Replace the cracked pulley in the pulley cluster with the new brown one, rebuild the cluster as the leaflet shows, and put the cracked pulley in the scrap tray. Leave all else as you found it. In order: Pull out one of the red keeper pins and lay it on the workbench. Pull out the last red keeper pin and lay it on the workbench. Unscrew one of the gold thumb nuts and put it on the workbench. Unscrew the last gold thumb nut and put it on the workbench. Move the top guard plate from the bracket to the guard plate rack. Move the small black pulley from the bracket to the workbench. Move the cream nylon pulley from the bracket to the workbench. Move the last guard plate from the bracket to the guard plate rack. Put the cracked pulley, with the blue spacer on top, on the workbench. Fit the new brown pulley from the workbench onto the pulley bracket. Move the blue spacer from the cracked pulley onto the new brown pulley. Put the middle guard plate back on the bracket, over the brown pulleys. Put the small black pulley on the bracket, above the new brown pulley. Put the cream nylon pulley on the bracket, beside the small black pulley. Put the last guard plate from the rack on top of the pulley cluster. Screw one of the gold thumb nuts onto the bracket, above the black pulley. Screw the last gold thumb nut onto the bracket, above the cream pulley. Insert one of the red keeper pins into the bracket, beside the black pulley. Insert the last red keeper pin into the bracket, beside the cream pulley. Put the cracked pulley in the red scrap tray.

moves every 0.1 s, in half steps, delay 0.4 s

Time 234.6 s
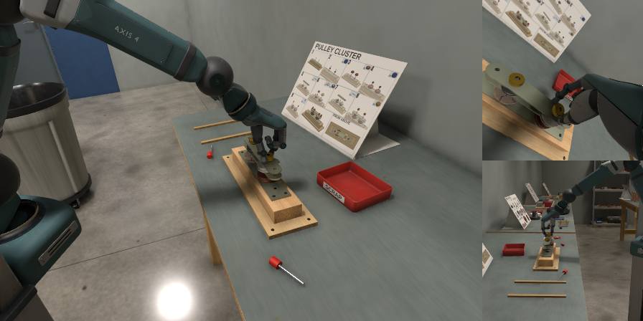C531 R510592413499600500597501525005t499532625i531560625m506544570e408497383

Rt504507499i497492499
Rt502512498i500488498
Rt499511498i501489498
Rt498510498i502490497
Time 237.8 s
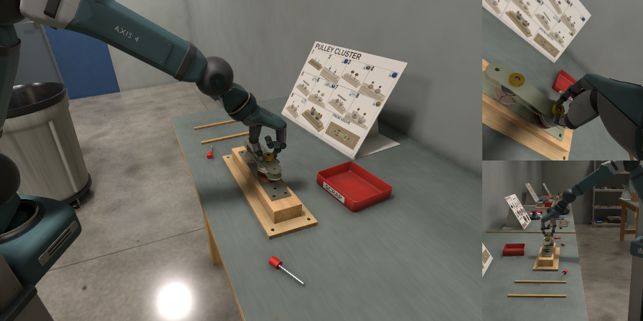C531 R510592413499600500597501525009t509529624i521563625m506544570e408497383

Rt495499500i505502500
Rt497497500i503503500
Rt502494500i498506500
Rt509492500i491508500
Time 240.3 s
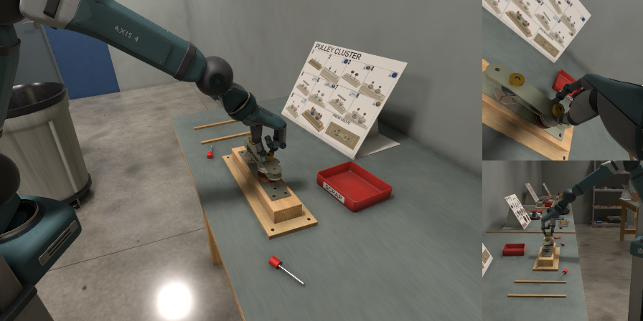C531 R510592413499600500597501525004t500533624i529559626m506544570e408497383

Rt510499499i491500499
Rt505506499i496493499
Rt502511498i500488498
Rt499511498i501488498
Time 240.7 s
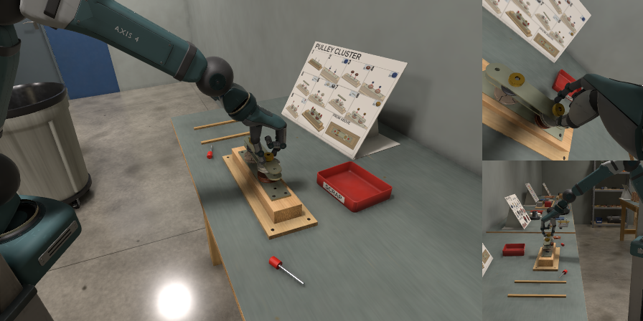C531 R510592413499600500597501525013t505527625i525566626m506544570e408497383

hold
Rt498510498i503490497
Rt497511498i504490497
Rt496512498i505489497
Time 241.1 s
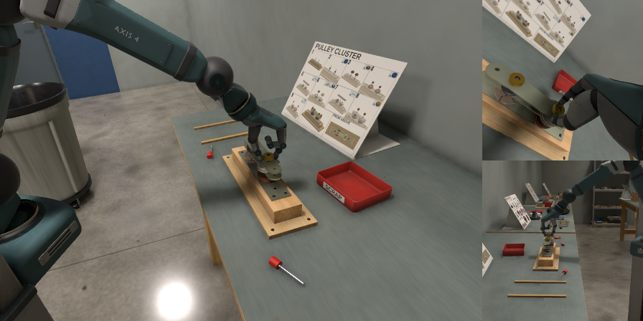C531 R510592413499600500597501525012t514528624i515565625m506544570e408497383

Rt496512498i504489497
Rt497513498i504488497
Rt498514498i503487497
hold
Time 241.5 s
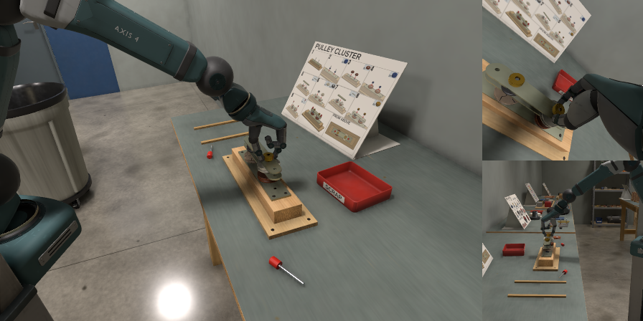C531 R510592413499600500597500525010t511529624i518564625m506544570e408497383

Rt496504500i503497500
Rt496501500i503500500
Rt495499500i504502500
Rt498497500i502503500
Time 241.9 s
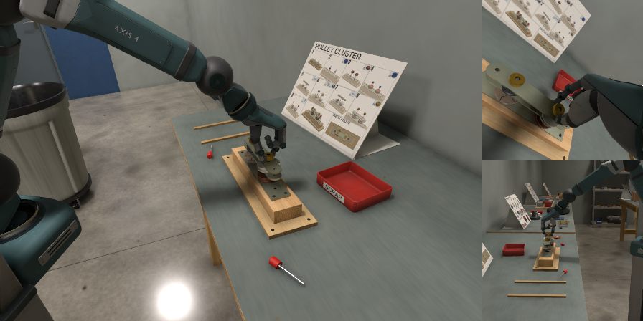C531 R509592413499600500597501525005t504532624i526560625m506544570e408497383

Rt504494500i497506500
Rt511492500i490507500
Rt515493500i486506500
Rt512497500i489502500
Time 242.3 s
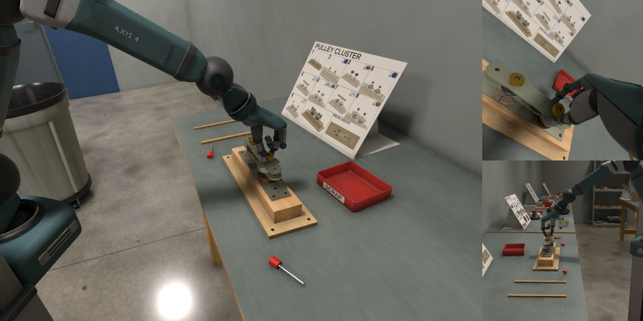C531 R510592413499600500597501525004t498533624i531560626m506544570e408497383

Rt507503499i494496499
Rt503509498i499490498
Rt501512498i500488498
Rt499510498i501490498
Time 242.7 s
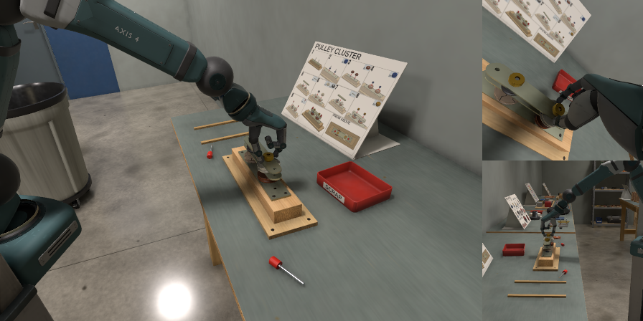C531 R510592413499600500597501525016t511525625i519568626m506544570e408497383

Rt498510498
Ri502490497
Rt498510498i503490497
Rt498510498
Rt498511498i503490497
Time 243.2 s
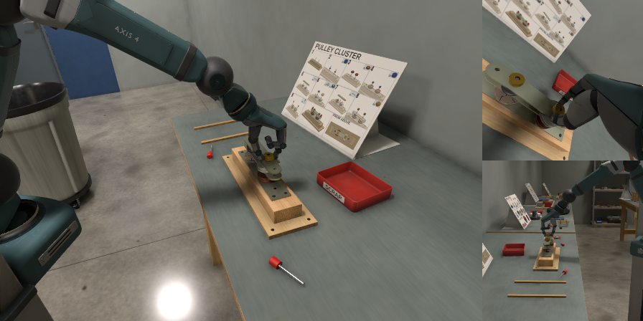C531 R510592413499600500597501525011t514528624i516564626m506544570e408497383

Rt498511498
Ri502490497
Rt499511498
Rt498500500i502500500
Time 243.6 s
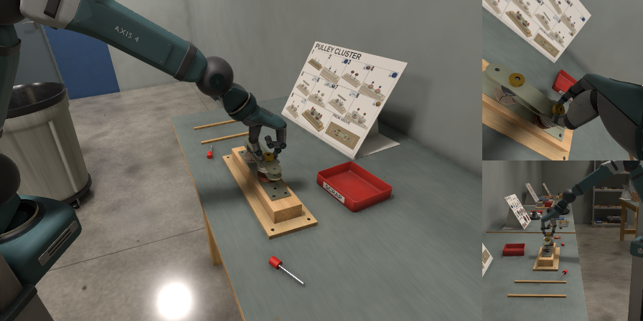C531 R510592413499600500597500525010t512529624i518563625m506544570e408497383

Rt497496500i502504500
hold
Rt500496500i499503500
Rt504497500i496503500
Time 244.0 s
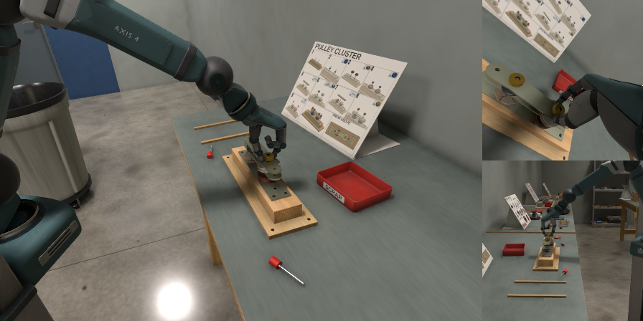C531 R510592413499600500597501525009t509530625i521563625m506544570e408497383

Rt507498500i494502500
Rt507499500i494501500
Rt505503499i497497499
Rt503508499i499492499
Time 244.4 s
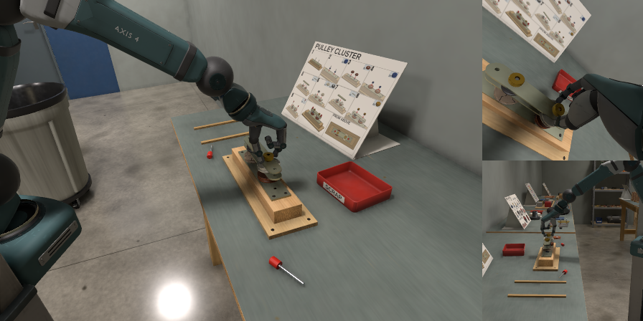C531 R510592413499600500597501525015t507526625i522567625m506544570e408497383

Rt501512498i500488498
Rt499511498i501489498
hold
Rt498509498
